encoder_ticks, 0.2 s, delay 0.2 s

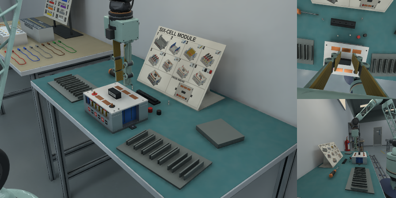R joints 66 22 109 0 49 22, 301 -608 165, 0 0 -100, -100 -3 0, 46. Torso joints 10. Camera -680 3 668, 71 -53 -46, -60 -80 0
2799,2294,3289,2049,2609,2298,46,10

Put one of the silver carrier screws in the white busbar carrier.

2834,2371,3184,2049,2637,2264,30,10
